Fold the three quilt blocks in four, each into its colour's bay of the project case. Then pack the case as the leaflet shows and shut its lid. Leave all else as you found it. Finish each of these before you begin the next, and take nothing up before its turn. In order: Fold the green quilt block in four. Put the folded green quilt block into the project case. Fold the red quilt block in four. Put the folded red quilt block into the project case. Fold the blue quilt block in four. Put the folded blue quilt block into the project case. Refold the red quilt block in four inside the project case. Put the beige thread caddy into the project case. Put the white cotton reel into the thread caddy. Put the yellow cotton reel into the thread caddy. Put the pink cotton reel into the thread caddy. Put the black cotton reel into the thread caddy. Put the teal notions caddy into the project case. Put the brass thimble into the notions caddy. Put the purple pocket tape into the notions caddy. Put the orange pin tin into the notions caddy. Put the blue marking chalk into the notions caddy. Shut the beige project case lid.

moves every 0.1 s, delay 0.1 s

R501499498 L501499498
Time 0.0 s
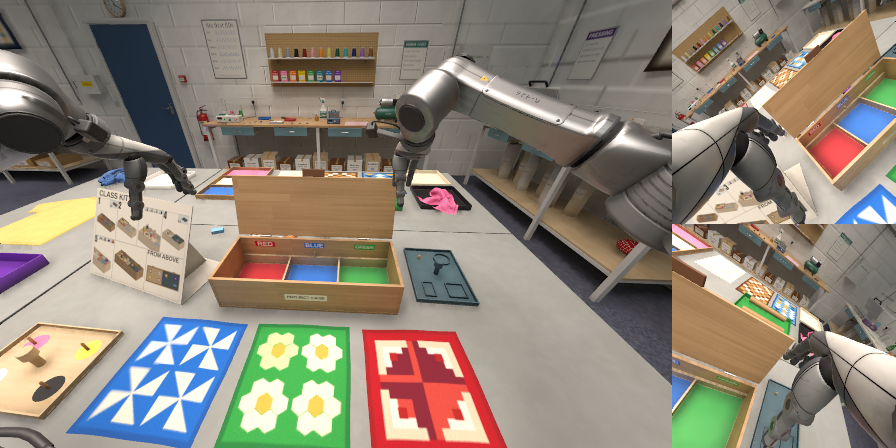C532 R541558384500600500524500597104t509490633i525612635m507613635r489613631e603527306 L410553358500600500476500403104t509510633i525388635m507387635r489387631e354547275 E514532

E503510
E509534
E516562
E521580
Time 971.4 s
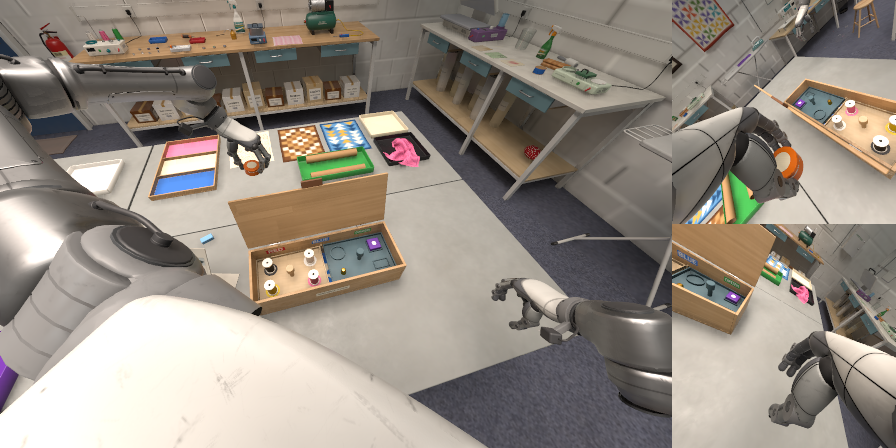C553 R608643293500600492501508600051t513517634i525585635m506585635r489543571e652535219 L435613395494600500400494502044t513481634i526422635m507419635r489454560e378531325 E530553

L526482478500499500500t498487498
L526485474500499501500t498487498
L526489472t498487498
L525494472500499500500t498487498
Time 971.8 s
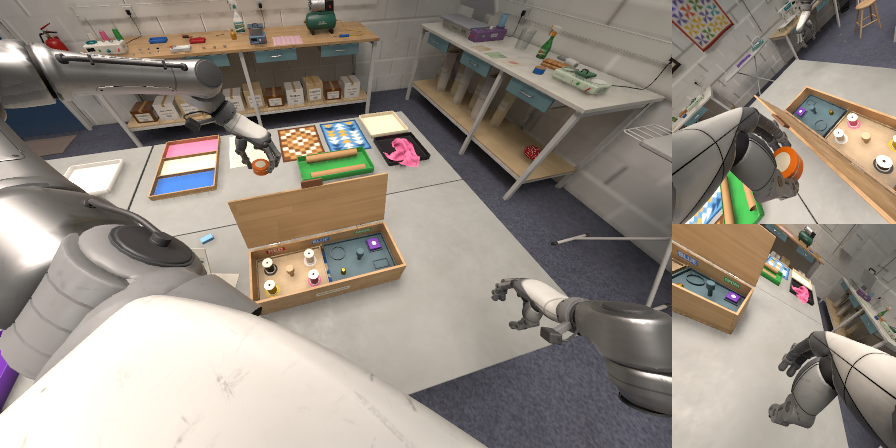C552 R608643293500600492501508600051t513517634i525585635m506585635r489543571e652535219 L446606386493600500400493501044t513481634i526422635m507419635r489454560e378525322 E530553

L518498478t498487498
L508500489t498487498
Lt498487498
Lt498487498
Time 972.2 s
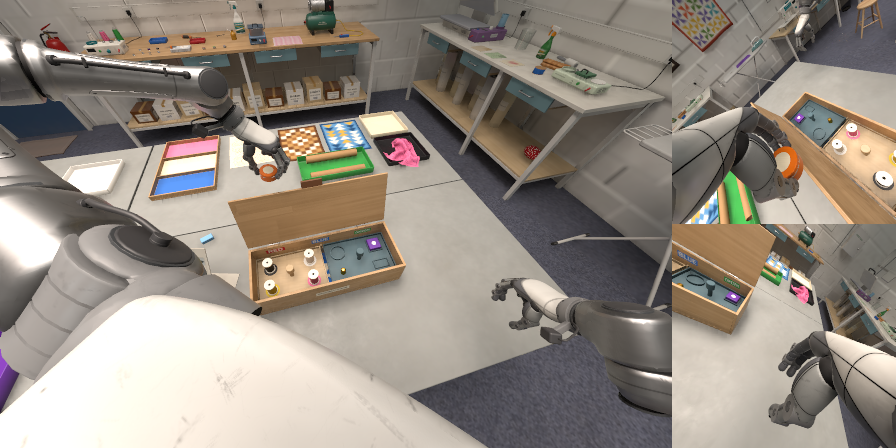C552 R608643293500600493501508600051t513517634i525585635m506585635r489543571e652535219 L452605379493600500400493500044t513480634i526422635m507419635r489454560e377522320 E530553

Lt498488498
Lt498488498
Lt498488498
L500499497t498487498
Lt498487498
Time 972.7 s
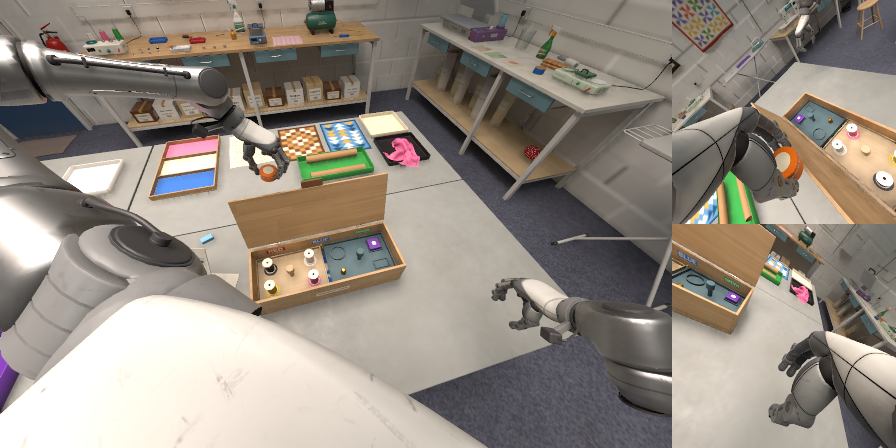C552 R608643293500600492501508600051t513517634i525585635m506585635r489543571e652535219 L452606379493600500400493500044t513481634i526422635m507419635r489454560e377522320 E530553

Lt498487498
Lt498487498
Lt498488498
L501499496t498488498
L509500485t498488498
L517501474500499500500t498487498
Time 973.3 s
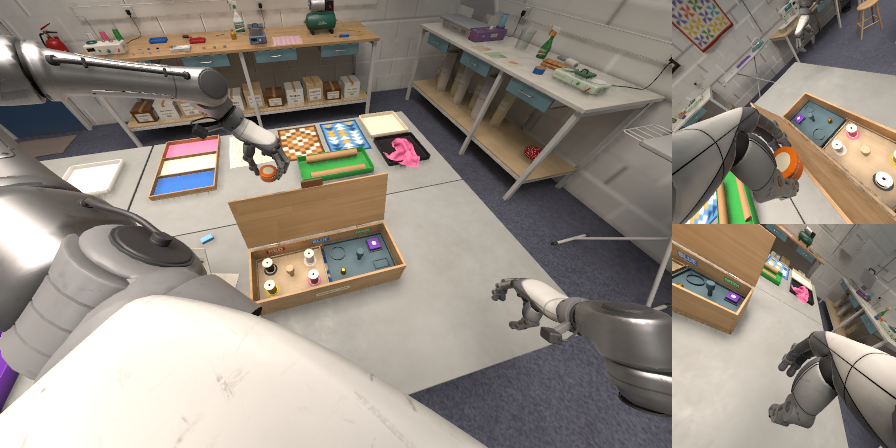C552 R608643293500600492501508600051t513517634i525585635m506585635r489543571e652535219 L452606378493600500400493500044t513481634i526422635m507419635r489454560e377522320 E530553

L521501468501498500500t498487498
L521502469t498487498
L521504474500499500500t498487498
L521505480t498488498
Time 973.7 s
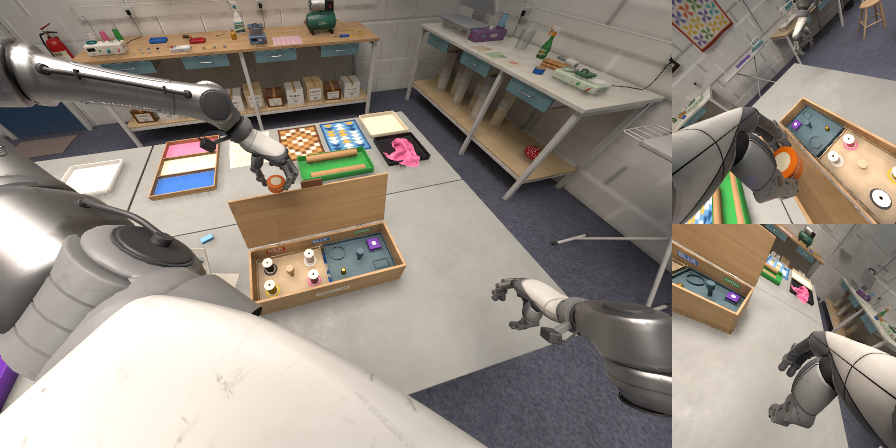C552 R608643293500600492501508600051t513517634i525585635m506585635r489543571e652535219 L460607367493600500400493498044t513480634i526422635m507419635r489454560e377520318 E530553

L522507486500498499500t498488498
L523510490t498488498
L524514490500499498500t498487498
L525518490500499498500t498487498
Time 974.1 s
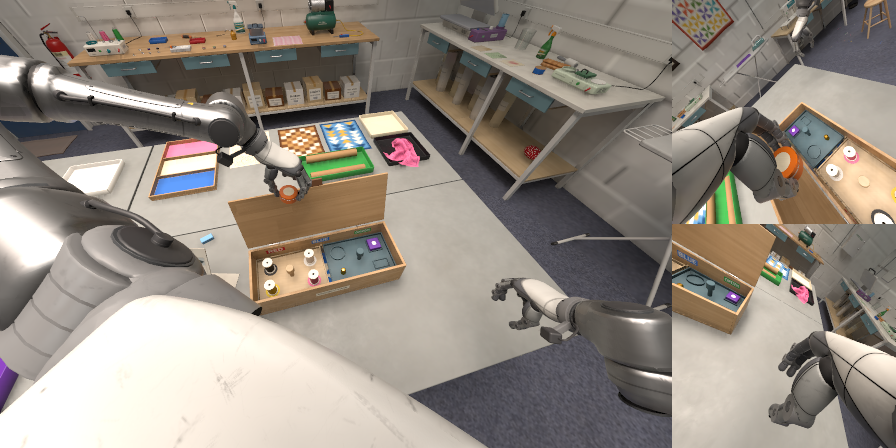C552 R608643293500600492501508600051t513517634i525585635m506585635r489543571e652535219 L470610361493600500400493496044t513481634i526422635m507419635r489454560e377526322 E530553

L525522492500498499500t498487498
L525526493501498499500t498487498e509538519
L524528494501498499500t497488498i499504500e512540518
L524529495t497488498e513544516
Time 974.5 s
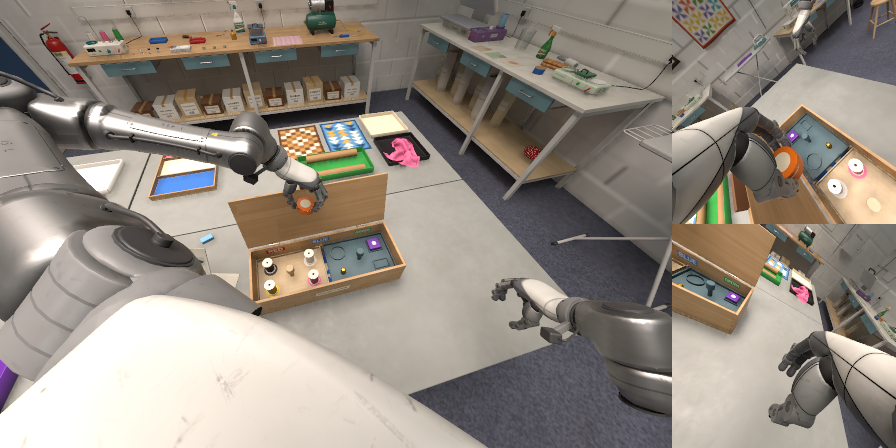C552 R608643293500600492501508600051t513517634i525585635m506585635r489543571e652535219 L481620358494600499400494493044t513480634i526422635m507419635r489454560e380541329 E530553

L522531495500499499500t497488498
L521531496501498498500t497488498
L520530497501498498500t497489498i500503499
L518529498500498498500t497490498m500506498
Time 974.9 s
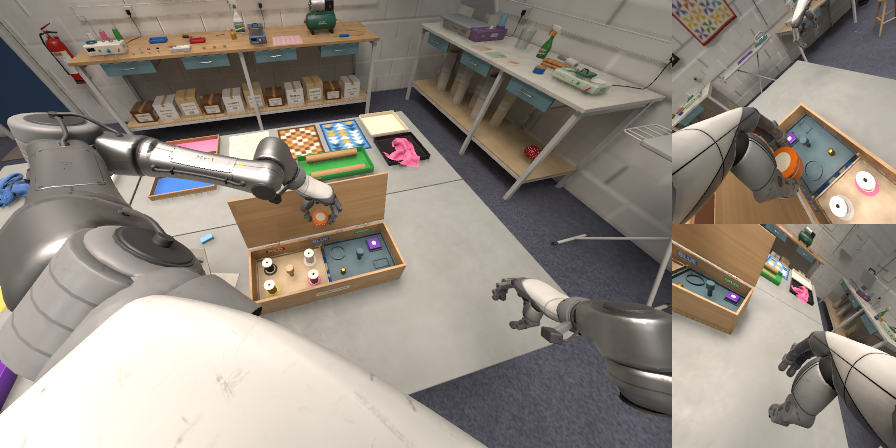C552 R608643293500600493501507600051t513517634i525585635m506585635r489543571e652535219 L491633356496600499400496491044t513481634i526422635m507419635r489454560e385559335 E530553

L517529500500497498500t497490498
L516529503500496497500t497489498i500503500
L515530504499496497500t498486498i499504500m500508498
L513532504499496497500t498484497i499506499m500509498
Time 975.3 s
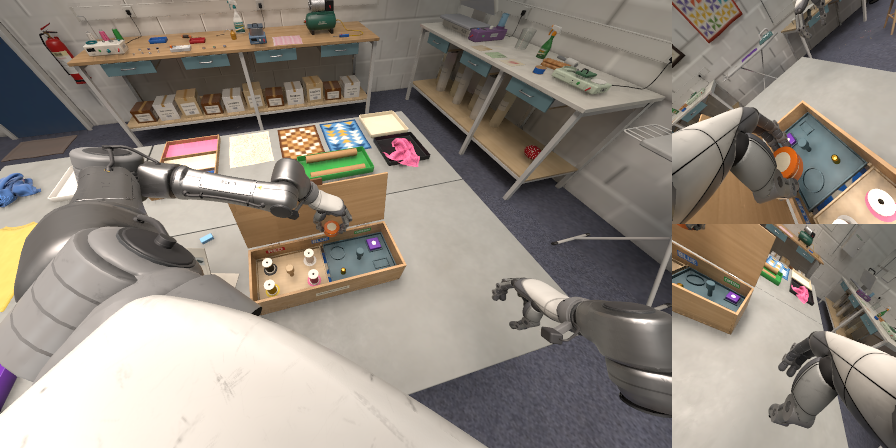C552 R608643293500600493501507600051t513517634i525585635m506585635r489543571e652535219 L499646357499600498401499487044t513481634i526422635m507419635r489454560e391575336 E530553

L510532504499495496500t498485497i499505499
L506532504499495496500t497486498m500508498
L502532503499496497500t497487498i500504500
L499533502499496498500t497488498m500507498
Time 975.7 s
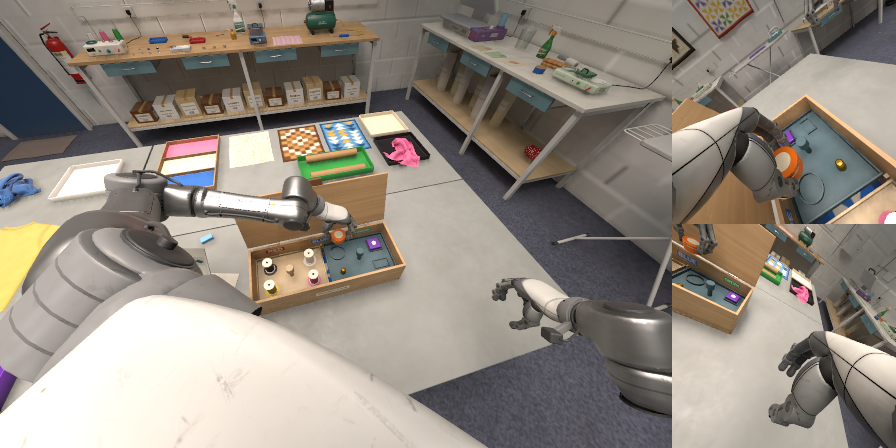C552 R608643293500600493501507600051t513517634i525585635m506585635r489543571e652535219 L504660359504600495402503480044t514480634i526422635m507419635r489454560e395588334 E530553

L498533502500496498500t497489498i500503499
L497533502500497497500t497490498i499503499m500506498
L498527502500497498500t497491499i499502500m500505499
L498521501499498499500t497490499m500506499
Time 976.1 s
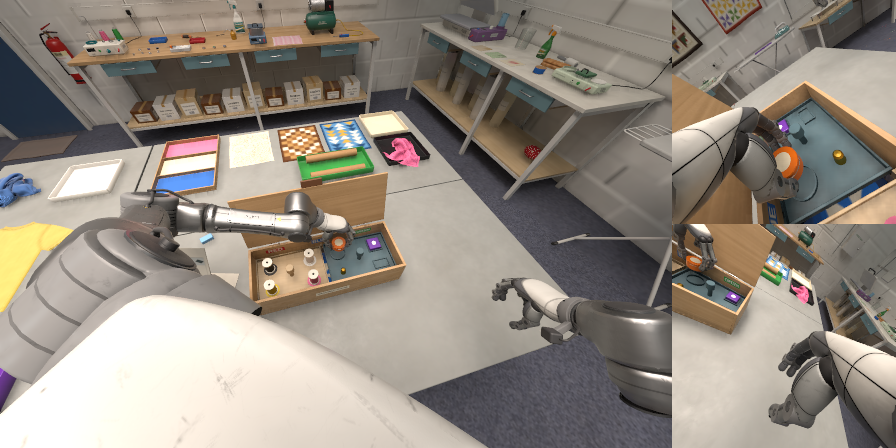C552 R608643293500600493501507600051t513517634i525585635m506585635r489543571e652535219 L504674360508600494403506475044t513481634i526422635m507419635r489454560e397597329 E530553

L499511500500499499500t497488498i500504499m499507498
Lt497489498
Lt497491498i500503499m500506498
Lt497491498i499502500m500506499
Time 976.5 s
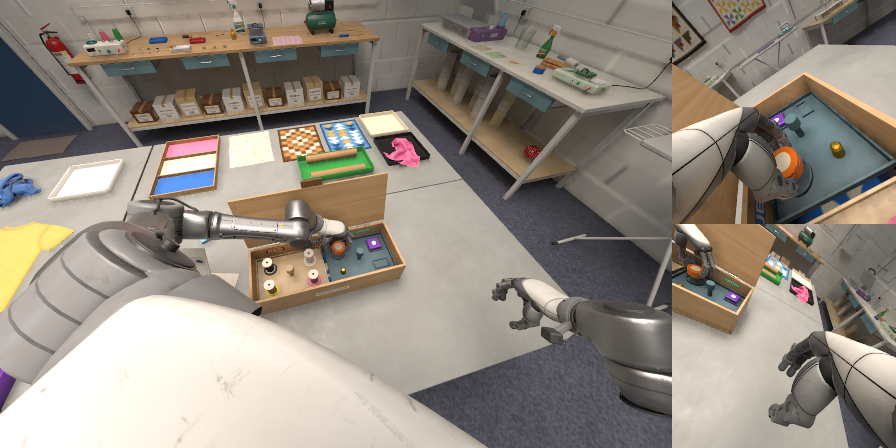C552 R608643293500600493501508600051t513517634i525585635m506585635r489543571e652535219 L504680361509599493404507473044t513481634i526422635m506419635r489454560e399600327 E530553

Lt497488498i499503500
Lt498486498i499504500m500507499
L499499500t498485498i499505499m500508498
Lt497487498
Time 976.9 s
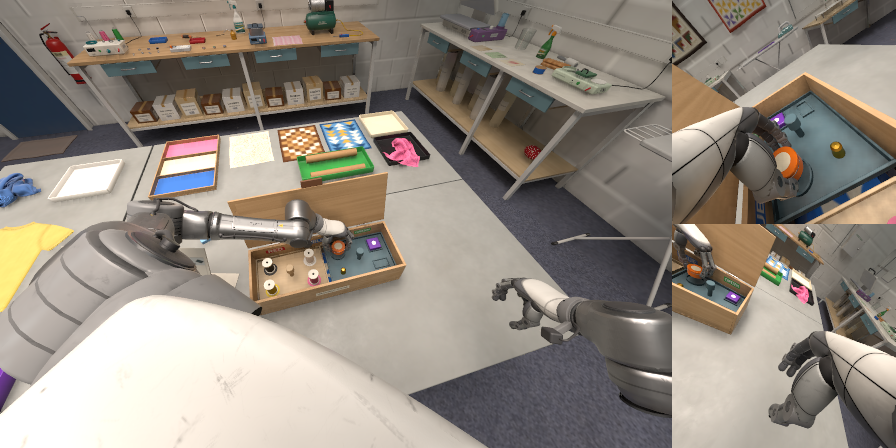C552 R608643293500600493501507600051t513517634i525585635m506585635r489543571e652535219 L504680361509599494404507473044t514480634i526421636m507419635r489454560e399600327 E530553

Lt497489498i500504499m500507498
Lt497491498i500503499
Lt497491499m500506499
Lt497491499i499502500
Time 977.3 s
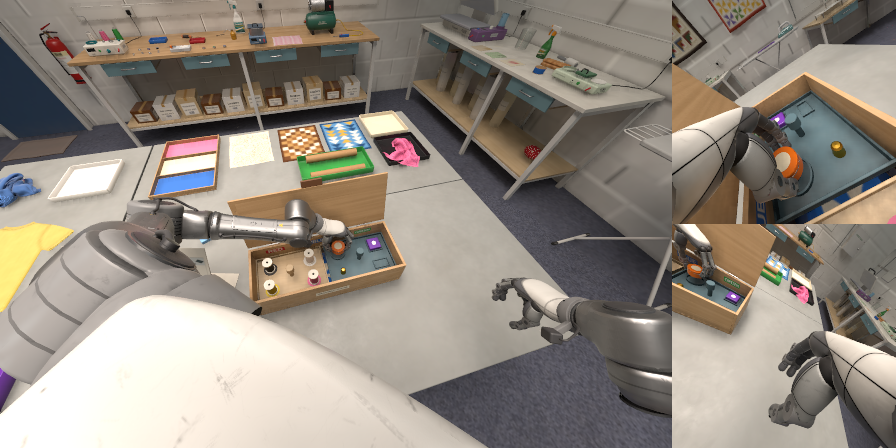C552 R608643293500600493501507600051t513517634i525585635m506585635r489543571e652535219 L504680361509599494404507473044t513481634i526422635m507419635r489454560e399600328 E530553

L499500499t497487498i499504500m500507498
L499502499t498487498
L498504499t497488498m500508498
L498505499t497489498m500507498
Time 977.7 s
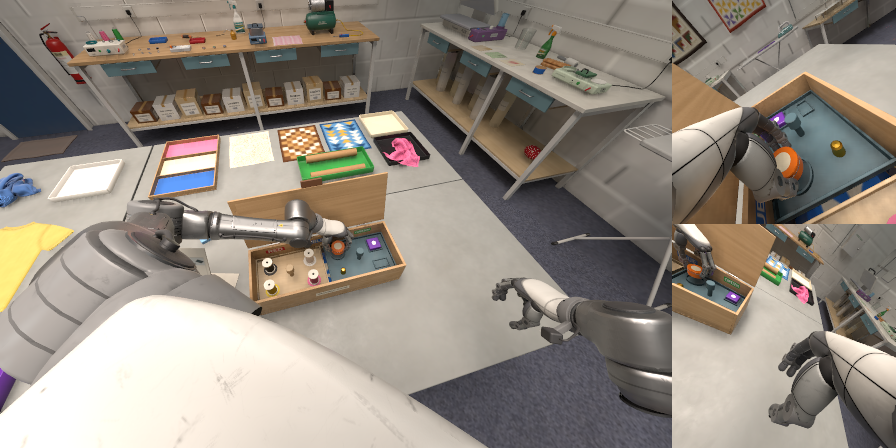C552 R608643293500600493501507600051t513517634i525585635m506585635r489543571e652535219 L503680361509599494404507473044t513481634i526422636m507419635r489454560e399600327 E530553

L499506499t497490499i500503500m500506499
L499507499t497491499
L499507499t497492499i500502500r500500501
L500506499t498493499m500505499
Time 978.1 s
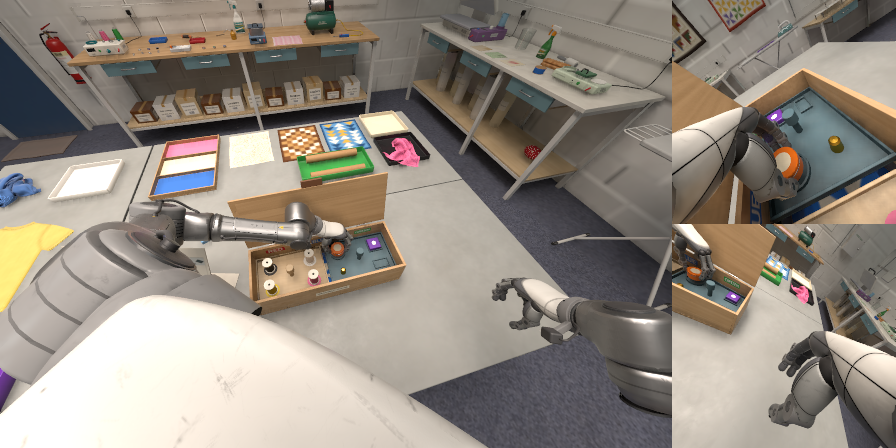C552 R608643293500600493501507600051t513517634i525585635m506585635r489543571e652535219 L503683361509599494404507473044t513481634i526422636m507419635r489454560e399601327 E530553

L500505499t498494499i499501499m500504499r500501502
L499504499t499495499r500501503
L499503499t499496499m500503499r500501504
Lt499493499i500503500m500504499r500501503
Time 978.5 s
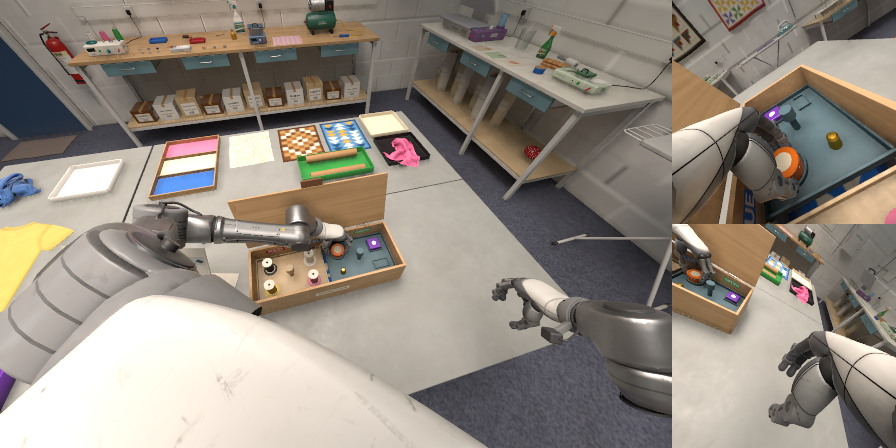C552 R608643293500600493501507600051t513517634i525585635m506585635r489543571e652535219 L503686361509599494404507473045t513481634i526421635m507419635r489455562e400603327 E530553

Lt499489498i500505499m500507498r500500501
Lt500484498i499508499m500509498r500500498
Lt500484498r500499497
Lt500485498i499507499
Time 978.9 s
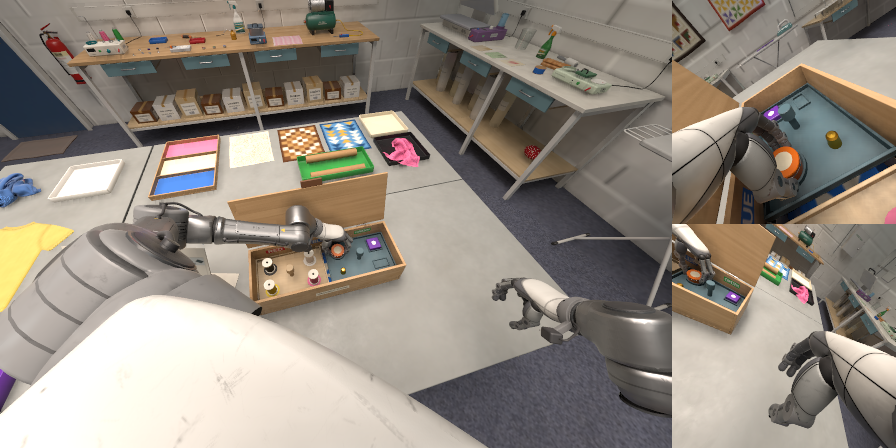C552 R608643293499600493501507600051t513517634i525585635m506585635r489543571e652535219 L503687361509599494404507473044t514480634i526422635m507419635r489455564e400603327 E530553

Lt499487498i499506499m499508498r500499498
L500500498t499490498i499504499m499507498r500499498
Lt499492499i500503499m500506499
L500500498t499493499m500505499
L499500498t499491499m500506499r500501501
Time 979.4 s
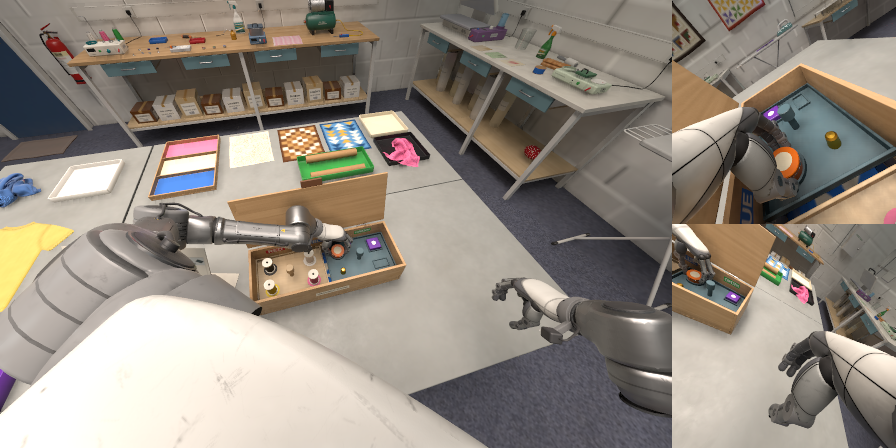C552 R608643293499600493501507600051t513517634i525585635m506585635r489543571e652535219 L503687360509599494404507473044t513481634i526422635m507419635r489453561e400603326 E530553

Lt499489499i499504500
Lt499488498i499505499m500507498r500500499
Lt499488498r500499499
Lt499490498
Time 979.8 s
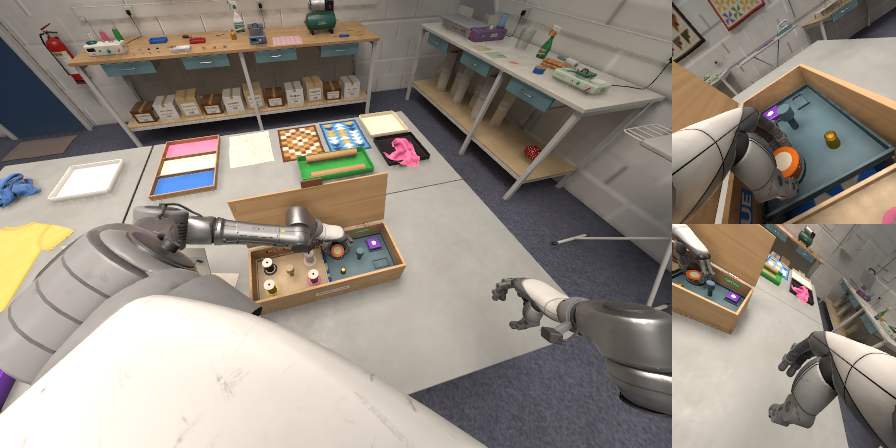C552 R608643293500600493501507600051t513517634i525585635m506585635r489543571e652535219 L503687360509599494404507473044t513480634i526421635m507419635r489454561e400603326 E530553

Lt499493499i500503500m500505499
Lt500498500i500501500m500502500
Lt500500501i500499500m500499500
Lt500501500
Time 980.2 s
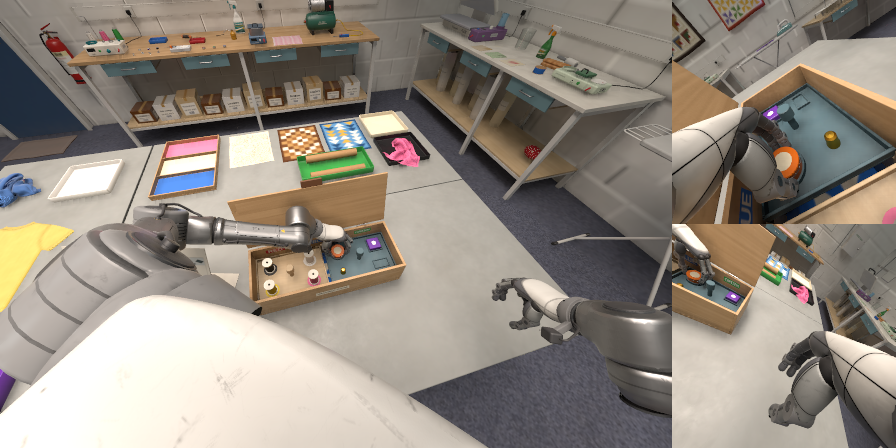C552 R608643293500600493501507600051t513517634i525585635m506585635r489543571e652535219 L503687360509599494404507473046t513481634i526421635m507418636r489453560e400603326 E530553

Li500499500m500499500
Lt500501500i500499500m500499500
Lt500503500i500497500m500497500
Lt499505500i500493500m500495500r500502503
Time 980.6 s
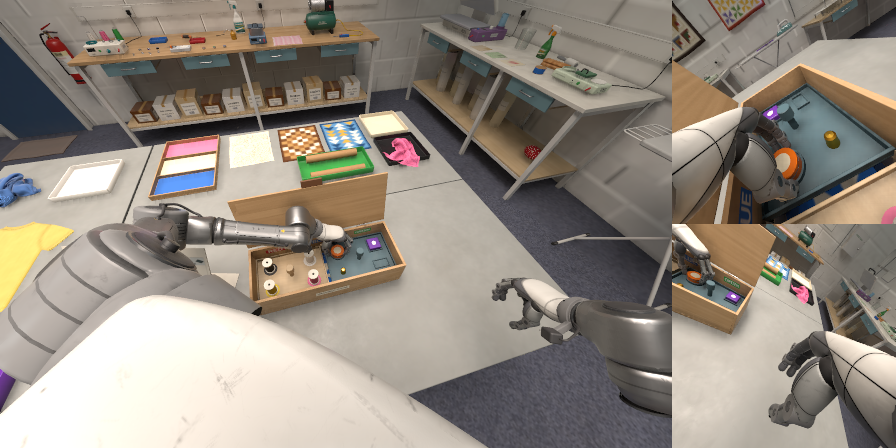C552 R608643293500600493501507600051t513517634i525585635m506585635r489543571e652535219 L503687360509599494404507473049t513483634i526420635m507416636r489453560e400603326 E530553

Lm500496500r500503507
L500499499t500501500m500499500r500503507
Lr500501506
Lr500500504
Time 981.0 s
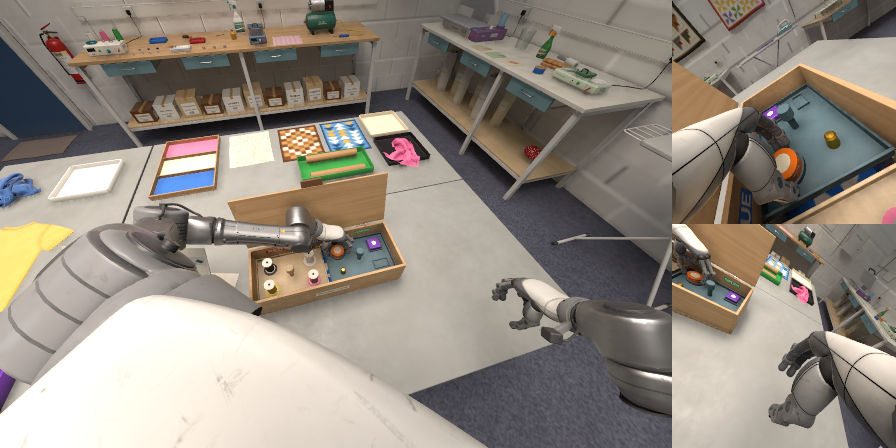C552 R608643293500600493501507600051t513517634i525585635m506585635r489543571e652535219 L503687360509599494404507473057t513486634i526413635m507412635r489457567e400603326 E530553

Li499500500
hold
Lr500500501
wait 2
L500492499
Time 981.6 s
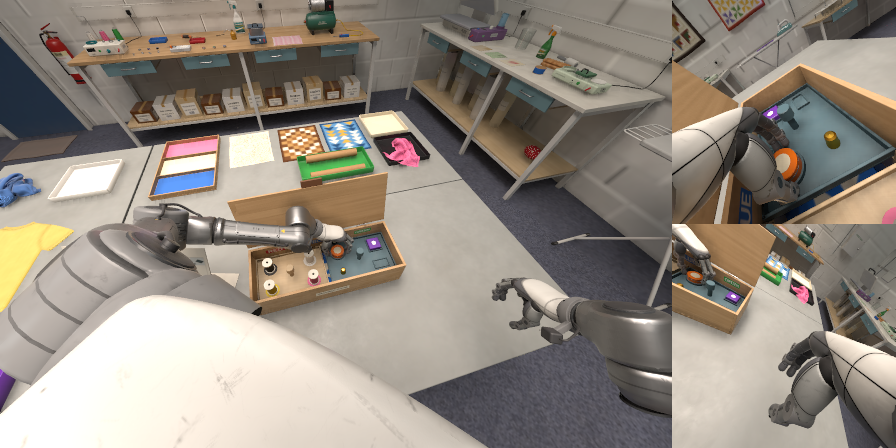C552 R608643293500600493501507600051t513517634i525585635m506585635r489543571e652535219 L503687360509599494404507473057t513486634i525413635m507413635r489457571e400603326 E530553

L500485499
L500478498
L500474497
L499472498
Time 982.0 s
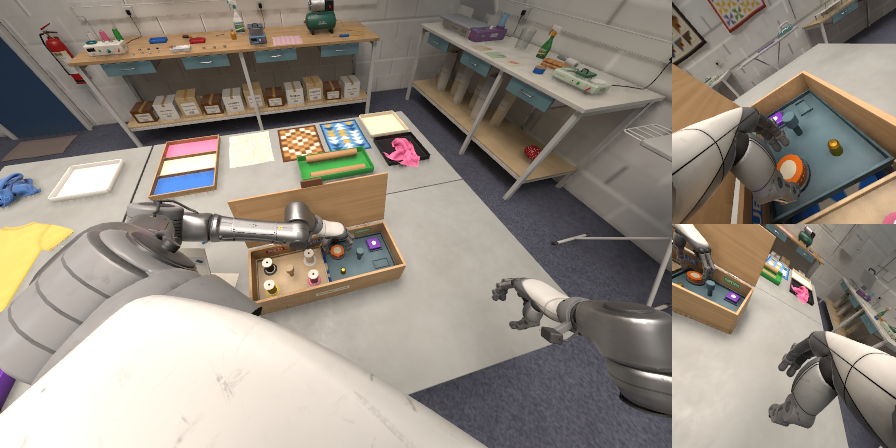C552 R608643293500600492501508600051t513517634i525585635m506585635r489543571e652535219 L503680360509599494404507473057t513486634i525413635m507413635r489457571e398601327 E530553

L499472498
L500477498
L500483498
L500490499
